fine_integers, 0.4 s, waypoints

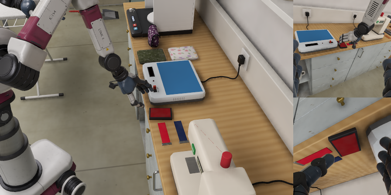R 451 -424 86, 31 -42 -85, 91 37 15, 69, tips 0 -21 145, 23 65 147, 0 65 147, -23 65 147. L 426 48 346, 22 -95 -24, -96 -25 14, 126, tips 0 76 145, 23 -74 147, 0 -74 147, -23 -74 147. Camera -337 -1046 920, 62 47 -63, 60 -80 -1
45132,-42399,8594,14984,21354,-2322,6907,0,-2141,14502,2303,6536,14691,0,6537,14691,-2303,6538,14691,42571,4783,34615,16241,-11157,11395,12610,0,7575,14485,2303,-7410,14652,0,-7410,14652,-2303,-7410,14652

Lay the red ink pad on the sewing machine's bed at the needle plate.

46733,-47630,5928,14428,20419,-2810,6921,0,-2137,14515,2303,6574,14682,0,6574,14682,-2303,6575,14682,42573,4783,34612,16242,-11157,11395,12610,0,7575,14485,2303,-7410,14652,0,-7410,14652,-2303,-7410,14652
